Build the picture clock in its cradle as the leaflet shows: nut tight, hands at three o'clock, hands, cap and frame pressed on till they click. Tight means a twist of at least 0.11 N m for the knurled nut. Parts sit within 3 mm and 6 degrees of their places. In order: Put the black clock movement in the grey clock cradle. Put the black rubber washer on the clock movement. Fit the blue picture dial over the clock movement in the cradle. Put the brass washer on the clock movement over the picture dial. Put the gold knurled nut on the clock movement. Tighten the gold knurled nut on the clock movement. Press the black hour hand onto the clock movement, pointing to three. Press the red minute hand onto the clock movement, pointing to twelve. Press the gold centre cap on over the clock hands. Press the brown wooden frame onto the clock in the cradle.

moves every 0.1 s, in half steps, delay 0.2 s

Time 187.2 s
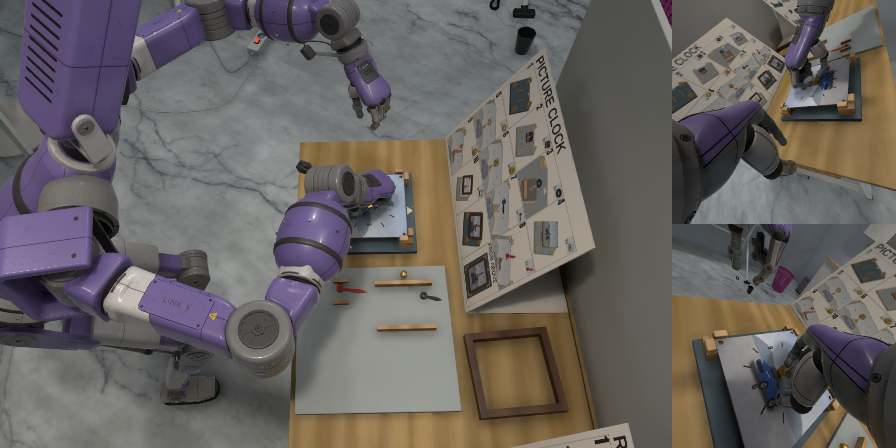C560 R506749403500600500583500556007t514531606i518562608m507544570r490540562e465699316 L506738452500600499436501576016t515475625i515432625m506457574r490459566e424704497

Rt507513493i502488493m500500497
R500502504499506498500t508512494i500489494m500500497r500501497
Rt508511494i500490494m500500497
Rt508510495i500491495m500501498r500501498
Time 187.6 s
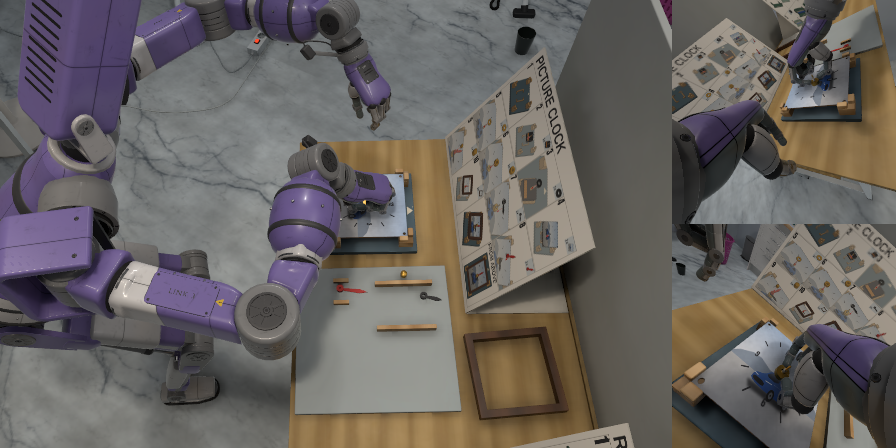C560 R506749403500600501598500518006t512531607i520561608m507544566r490541558e467700323 L505738452500600499436501577016t515475625i515432625m506457574r490459566e424704497

Rm500501498
Rt508509495i501492496m500501499r500501499
Rr500501499
Rt508509495i501493496
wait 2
R499502507501488502500t505506497i501495498
R499502507499468503500t501501500i500499500
